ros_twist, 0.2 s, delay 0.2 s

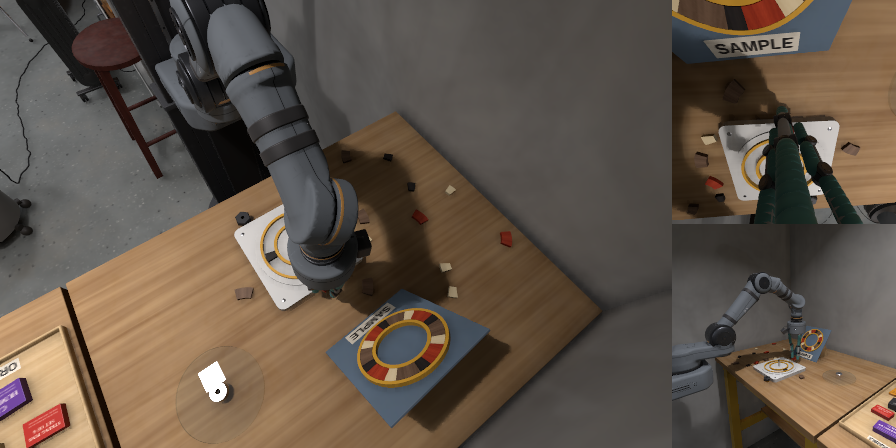R 622 -53 51, 0 2 -100, 66 -75 -2, 26. Base. Camera 785 -159 681, -37 28 -89, 57 82 2

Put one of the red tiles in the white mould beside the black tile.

twist: {linear: {x: -0.135, y: -0.072, z: -0.002}, angular: {x: 0.10, y: 0.05, z: 0.26}}
gripper: {position: 0.022}
cmd_vel: {linear: {x: 0.000, y: 0.000}, angular: {z: 0.00}}
